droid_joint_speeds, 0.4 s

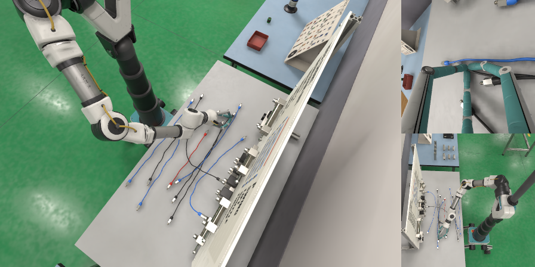R joints 48 23 -104 68 -61 -2 -60, 539 142 11, 39 68 -62, -31 -53 -79, 3, tips 0 -7 199, 7 2 199, -8 2 199. Torso joints 527. Base. Camera 709 -396 1038, -22 33 -92, 81 59 2

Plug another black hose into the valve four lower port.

[0.00, 0.00, 0.00, 0.00, 0.00, 0.00, 0.00, 0.89, 0.000, 0.041, -0.017, -0.048, -0.027, -0.025, 0.048, -0.029, -0.025, 0.000, 0.000, 0.000, 0.000]
